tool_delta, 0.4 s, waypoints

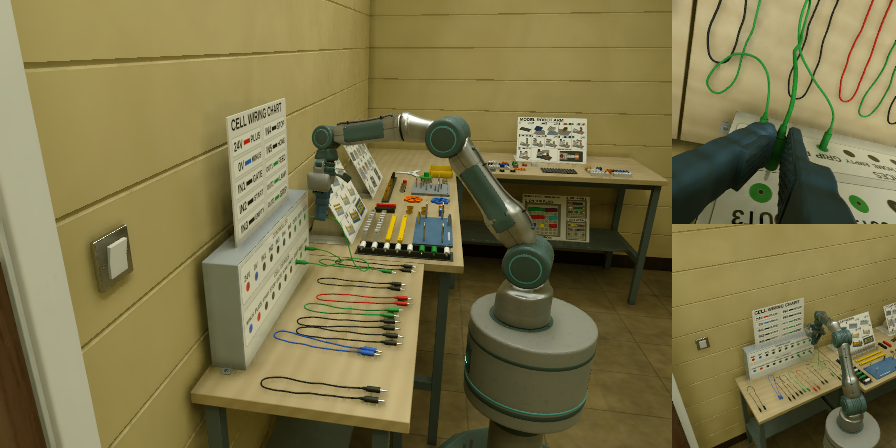R -49 516 1507, -9 98 -16, -18 -17 -97, 9. Base. Camera 716, 0 34 94, 100 0 0

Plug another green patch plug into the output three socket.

R491499502500498498496 B500500500
